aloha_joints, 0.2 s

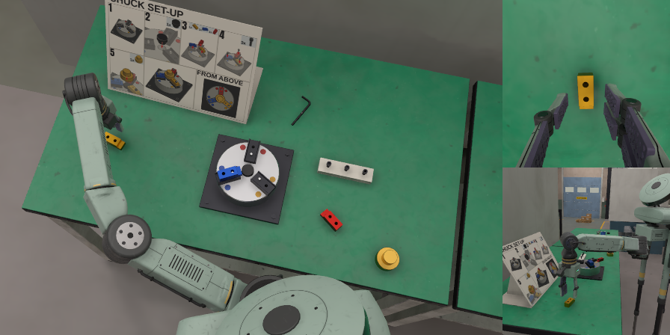R joints -63 111 96 58 69 96 -46, 763 347 910, -1 0 -100, 78 -63 0, 48. Torso joints 568. Base. Camera 124 72 2256, 34 -7 -94, -16 -99 1
[-1.098, 1.930, 1.682, 1.020, 1.208, 1.671, -0.811, 0.40, 0.568, 0.000, 0.000, 0.000]

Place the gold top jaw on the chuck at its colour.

[-1.117, 1.919, 1.687, 1.056, 1.211, 1.641, -0.859, 0.40, 0.568, 0.000, 0.000, 0.000]
